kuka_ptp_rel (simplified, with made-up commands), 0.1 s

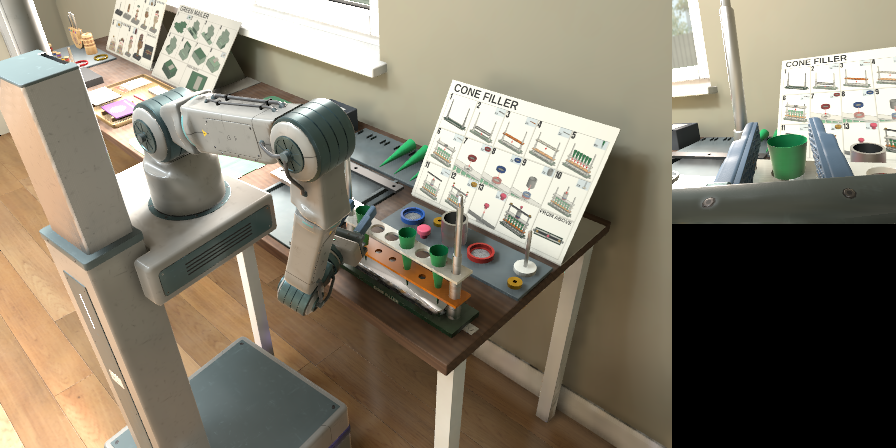R joints 91 73 2 127 -102 -98 -19, 282 -260 157, 96 14 23, 14 -99 -1, 41. Torso joints 539. Base. Camera -470 -913 832, 59 57 -58, 66 -75 -7

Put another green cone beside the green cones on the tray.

PTP_REL {A1 0.59, A2 -2.55, A3 -0.48, A4 1.84, A5 -0.24, A6 -0.18, A7 0.28}
GRIP(44.4)
